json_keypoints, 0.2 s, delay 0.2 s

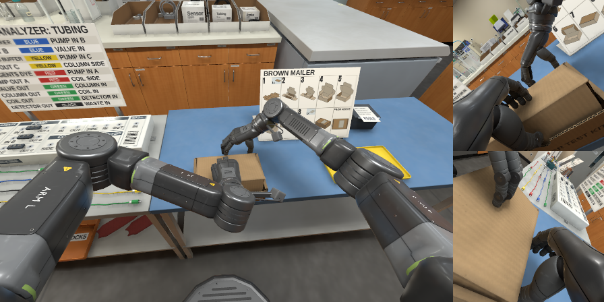R 551 -71 858, -7 11 -99, -1 99 11, 70, tips 14 5 125, 20 89 126, 4 90 125, -12 91 121, -27 92 108. L 414 -33 904, 34 2 -94, -94 -5 -34, 57, tips 14 -11 124, 21 -83 126, 4 -83 125, -13 -83 121, -28 -85 110. Base. Head -3 46. Camera 89 -5 1396, 67 -3 -74, -5 -100 0
{"right": {"points": [559.2, -83.3, 977.0, 551.9, -115.2, 853.1, 551.0, -25.9, 862.7], "thumb": [14.3, 4.8, 124.7], "index": [19.6, 89.3, 125.6], "middle": [4.2, 90.0, 125.0], "ring": [-12.4, 91.3, 121.4], "little": [-27.4, 92.3, 108.1]}, "left": {"points": [373.4, -35.9, 1017.3, 377.4, -35.4, 891.3, 449.8, -31.3, 917.2], "thumb": [14.3, -10.7, 124.1], "index": [21.0, -82.6, 125.6], "middle": [4.4, -82.7, 125.2], "ring": [-12.6, -83.1, 121.3], "little": [-27.6, -84.9, 109.6]}, "base": [0.0, 0.0, 0.000], "head": [-0.050, 0.801]}

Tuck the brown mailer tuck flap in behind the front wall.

{"right": {"points": [558.1, -82.9, 976.5, 551.0, -115.3, 852.6, 549.7, -25.1, 862.3], "thumb": [15.4, 4.9, 124.6], "index": [20.7, 90.3, 125.6], "middle": [4.2, 89.3, 125.0], "ring": [-12.3, 91.1, 121.3], "little": [-27.4, 92.4, 107.8]}, "left": {"points": [385.0, -35.8, 1016.8, 375.0, -36.0, 891.7, 446.5, -32.2, 907.4], "thumb": [15.7, -13.9, 125.2], "index": [21.0, -81.9, 125.6], "middle": [4.4, -81.8, 125.3], "ring": [-12.6, -82.5, 121.3], "little": [-27.8, -84.3, 109.7]}, "head": [-0.052, 0.800]}
